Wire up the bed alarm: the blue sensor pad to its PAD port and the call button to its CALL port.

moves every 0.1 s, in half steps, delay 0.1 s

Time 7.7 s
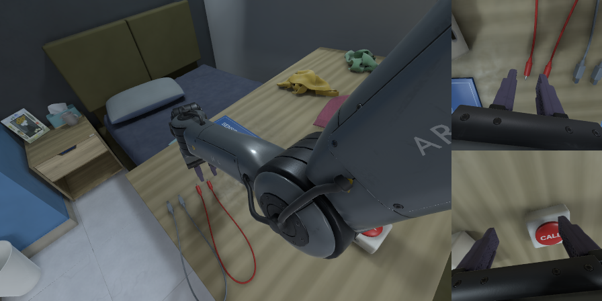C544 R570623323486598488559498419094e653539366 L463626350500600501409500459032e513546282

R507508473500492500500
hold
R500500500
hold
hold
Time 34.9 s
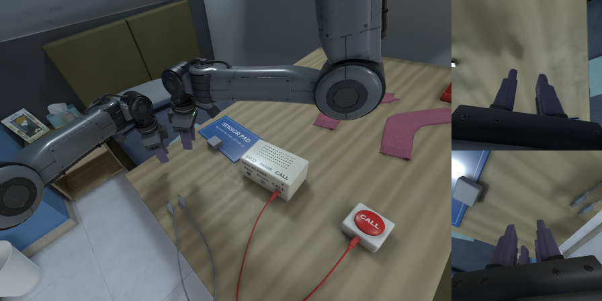C544 R452608372485599499485497401032e543549333 L421625380503600499475501597031e402551295

R468526423494568489500 L484492517498488498500
R469542421494570489500 L484492519496488497500
R469556421492570490500 L487494516496490497500
R466564424492566490500 L489494514498492500500
R471556437493552493500 L490496508498494500500
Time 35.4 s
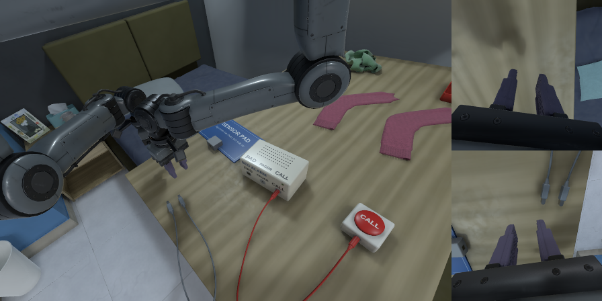C544 R443618351496600500428497431032e534551348 L418623384506600498466504594031e409552298

R482540456497536495500 L491496506498494500500
R494520478498518498500
hold
R498500502500500500500
L500500502
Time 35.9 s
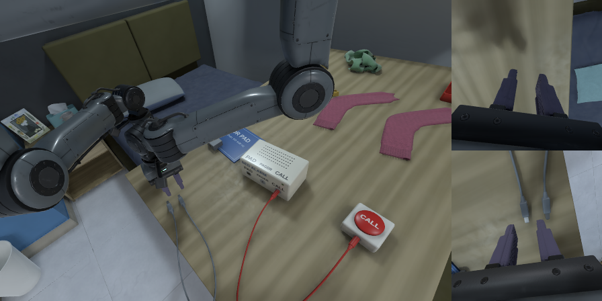C544 R440626343499600498414498449032e525552342 L416622385506600497463505593031e410552300

R500498500
hold
R500504500
R500528500
R500550500
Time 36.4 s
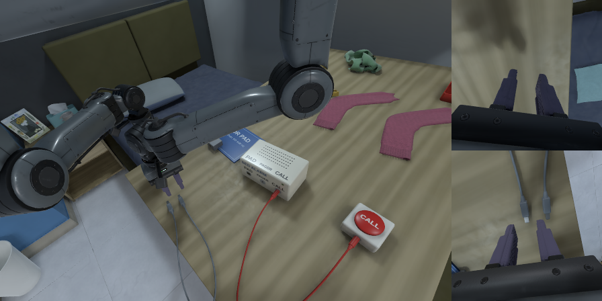C544 R440627343499600499414498449032e525552342 L416622385506600497463505593031e410552300

R500558500
R500550502
R500530502 L500500500
hold
hold
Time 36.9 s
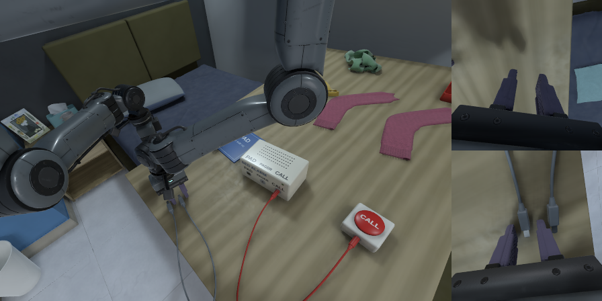C544 R440639343499600498414498449032e521551336 L416622385506600497463505593031e410552300

R500498500500500500468
hold
R500500500
hold
hold
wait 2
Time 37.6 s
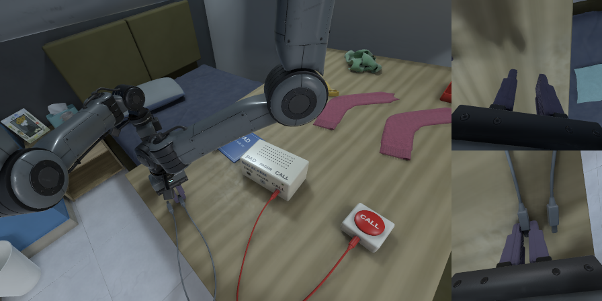C544 R440639343499600498414498449012e521551336 L416622385506600497463505593031e410552300

hold
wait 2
R502474500499502504500 L509494485498490498500
R502452500498506510500 L520488469497480495500
R511454498493514527500 L537482448493470495500
R514464501489524547500 L543476435491462492500
